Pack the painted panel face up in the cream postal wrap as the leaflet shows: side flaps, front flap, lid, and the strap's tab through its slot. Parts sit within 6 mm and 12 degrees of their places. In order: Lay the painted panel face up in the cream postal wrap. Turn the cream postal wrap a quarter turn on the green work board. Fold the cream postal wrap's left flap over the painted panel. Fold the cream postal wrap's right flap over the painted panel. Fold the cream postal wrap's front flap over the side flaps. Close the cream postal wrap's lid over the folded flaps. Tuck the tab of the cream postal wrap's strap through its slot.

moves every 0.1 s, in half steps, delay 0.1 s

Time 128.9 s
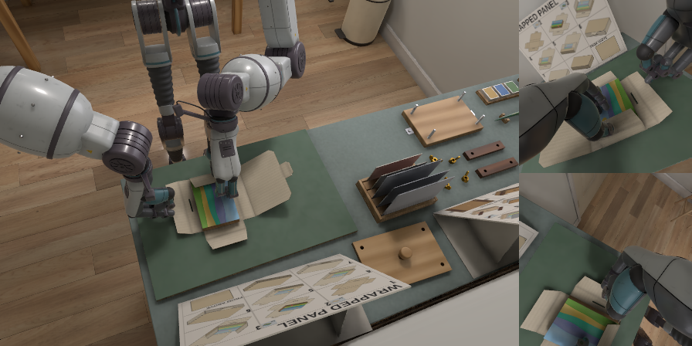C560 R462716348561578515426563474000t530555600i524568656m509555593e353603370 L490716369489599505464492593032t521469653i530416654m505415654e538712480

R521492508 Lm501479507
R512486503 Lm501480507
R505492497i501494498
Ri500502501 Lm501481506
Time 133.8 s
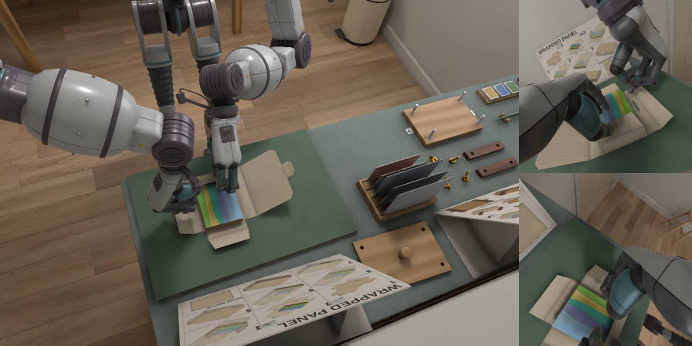C560 R474713348546587517422549461000t530555600i526560654m509555593e370603364 L491713369493597479467518593032t521468653i530416654m506416655e543714494

R523488456499440503500
R525498459497434504500i500499500
R526496461496434502500e525488492
R531498467495432503500e531486492
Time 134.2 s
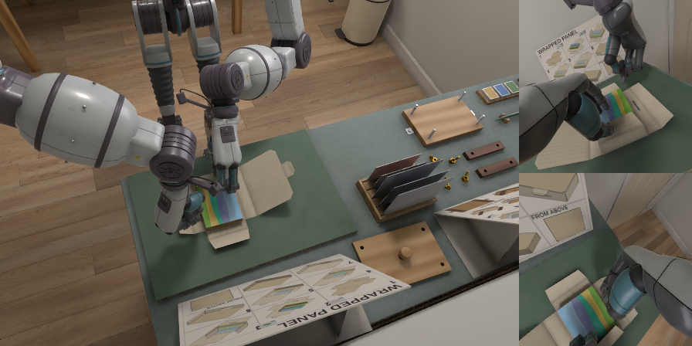C560 R479711339532588535447547429000t530555600i526560654m509555593e374601362 L491713369493597479467517593032t521469653i530416654m506416655e543714494

R536500474495430503500i500499500e534492493
R542506486492432502500e534500493
R547510497491434500500e534502493
R551514505493434499500e536506492
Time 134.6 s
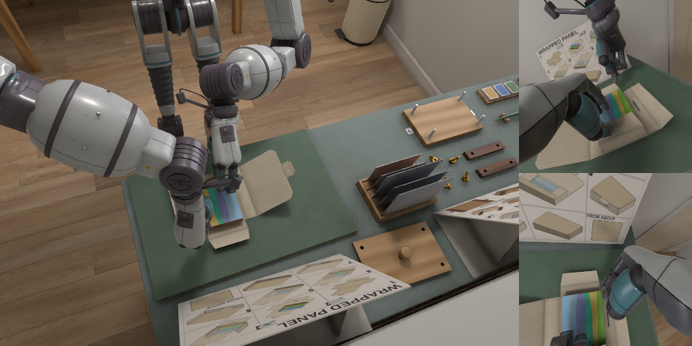C560 R486712336511590542488543410000t530555600i526560654m509555593e382600360 L491713369493598479467517593032t521468653i530416654m506416655e543714494

R548512504492436497500e532506493
R544518503492442497500i500499500e533508495 Lt499500500
R535524503493452499500
R522534505496472500500i500499500
